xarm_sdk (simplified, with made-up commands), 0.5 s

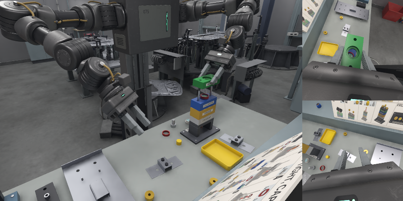R 579 -432 217, 61 35 -71, 50 -87 0, 37. L 532 -71 268, -3 -71 -71, -100 4 0, 52. Base. Camera 953 -681 528, -71 54 -45, 61 79 -2
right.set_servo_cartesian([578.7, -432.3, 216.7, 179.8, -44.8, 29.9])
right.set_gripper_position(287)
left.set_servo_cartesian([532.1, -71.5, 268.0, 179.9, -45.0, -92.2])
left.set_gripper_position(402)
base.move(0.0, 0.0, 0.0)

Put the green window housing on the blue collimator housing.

right.set_servo_cartesian([578.7, -432.0, 216.8, 179.7, -44.8, 30.0])
left.set_servo_cartesian([529.7, -67.6, 257.3, 181.8, -46.4, -93.5])
left.set_gripper_position(324)
